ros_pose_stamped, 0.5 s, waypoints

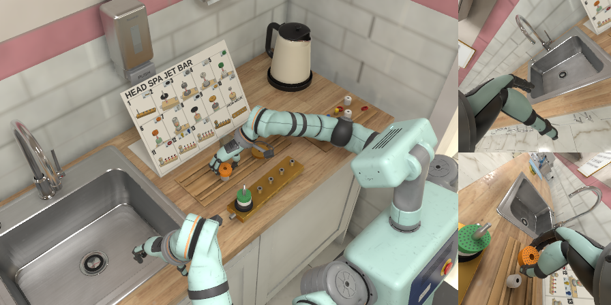R 567 113 109, 15 0 -99, 39 92 6, 34, tips 13 15 105, 20 61 106, 6 61 105. L 356 479 272, 0 1 -100, -91 -42 -1, 81, tips 13 10 103, 18 -89 104, 3 -90 105. Base. Camera -89 690 1118, 50 -46 -73, -68 -73 -1
right_pose: {position: {x: 0.5667, y: 0.1133, z: 0.1094}, orientation: {x: 0.202, y: 0.976, z: 0.017, w: 0.075}}
right_gripper: {position: 0.0337}
right_thumb: {thumb_x: 0.0129, thumb_y: 0.0146, thumb_z: 0.1045}
right_index: {index_x: 0.0199, index_y: 0.0612, index_z: 0.1058}
right_middle: {middle_x: 0.0056, middle_y: 0.0605, middle_z: 0.1054}
left_pose: {position: {x: 0.3559, y: 0.4788, z: 0.2719}, orientation: {x: -0.842, y: 0.539, z: 0.000, w: 0.004}}
left_gripper: {position: 0.0806}
left_thumb: {thumb_x: 0.0127, thumb_y: 0.0103, thumb_z: 0.1033}
left_index: {index_x: 0.0178, index_y: -0.0890, index_z: 0.1043}
left_middle: {middle_x: 0.0034, middle_y: -0.0895, middle_z: 0.1052}
base: {forward: 0.0000, left: 0.0000, turn_left: 0.000}

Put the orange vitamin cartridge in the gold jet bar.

right_pose: {position: {x: 0.4758, y: 0.1184, z: 0.1681}, orientation: {x: 0.201, y: 0.980, z: -0.002, w: -0.003}}
right_gripper: {position: 0.0188}
right_thumb: {thumb_x: 0.0140, thumb_y: 0.0319, thumb_z: 0.1014}
right_index: {index_x: 0.0188, index_y: 0.0520, index_z: 0.1041}
right_middle: {middle_x: 0.0054, middle_y: 0.0523, middle_z: 0.1032}
left_pose: {position: {x: 0.3561, y: 0.4785, z: 0.2720}, orientation: {x: -0.842, y: 0.539, z: 0.000, w: 0.004}}
base: {forward: -0.0002, left: 0.0000, turn_left: 0.000}
